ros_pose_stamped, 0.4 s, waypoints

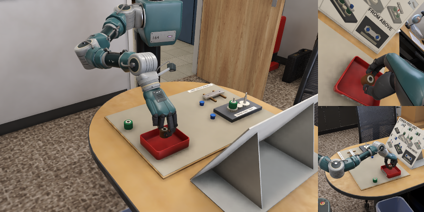R 713 -191 69, 1 0 -100, 96 27 1, 25, tips 15 26 124, 24 65 125, 6 66 125, -10 42 56, -21 41 51. Base. Camera 1387 -448 566, -82 29 -49, 32 95 1
pose: {position: {x: 0.7129, y: -0.1906, z: 0.0693}, orientation: {x: 0.604, y: 0.797, z: 0.002, w: 0.003}}
gripper: {position: 0.0247}
thumb: {thumb_x: 0.0153, thumb_y: 0.0259, thumb_z: 0.1243}
index: {index_x: 0.0240, index_y: 0.0652, index_z: 0.1253}
middle: {middle_x: 0.0060, middle_y: 0.0660, middle_z: 0.1253}
ring: {ring_x: -0.0103, ring_y: 0.0419, ring_z: 0.0565}
little: {little_x: -0.0214, little_y: 0.0409, little_z: 0.0509}
base: {forward: 0.0000, left: 0.0000, turn_left: 0.000}

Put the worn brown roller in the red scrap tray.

pose: {position: {x: 0.7116, y: -0.1899, z: 0.0382}, orientation: {x: 0.605, y: 0.796, z: 0.001, w: -0.002}}
gripper: {position: 0.0105}
thumb: {thumb_x: 0.0163, thumb_y: 0.0425, thumb_z: 0.1199}
index: {index_x: 0.0228, index_y: 0.0585, index_z: 0.1233}
middle: {middle_x: 0.0059, middle_y: 0.0579, middle_z: 0.1223}
ring: {ring_x: -0.0100, ring_y: 0.0417, ring_z: 0.0565}
little: {little_x: -0.0205, little_y: 0.0399, little_z: 0.0518}
